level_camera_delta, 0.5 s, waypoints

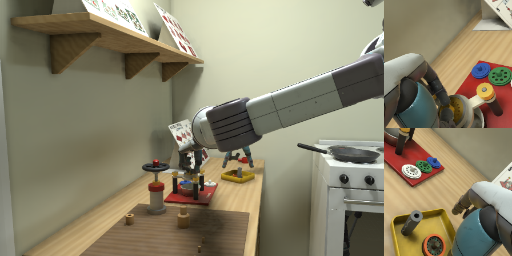R 233 386 1604, 0 100 0, -100 0 -4, 85, tips 22 -14 152, 21 129 153, 9 55 93. L -14 351 1317, -5 100 5, 73 7 -68, 0, tips 24 -43 133, 27 -69 135, 9 -56 78. Base. Camera 457, 0 12 99, 100 1 0

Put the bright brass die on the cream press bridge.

R500500500500500500499t500501500i500500500m500500500 L500501500t500494497i501506497m500500500 B500500500
